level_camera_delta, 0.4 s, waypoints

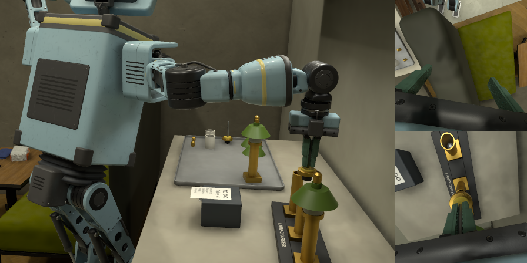R 286 335 923, 0 100 0, 99 0 -12, 7. L -375 169 1794, 0 100 0, -84 0 54, 110. Base. Camera 1382, 1 28 96, 100 -4 0

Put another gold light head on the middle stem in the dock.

R500508500500500500493 L500501501
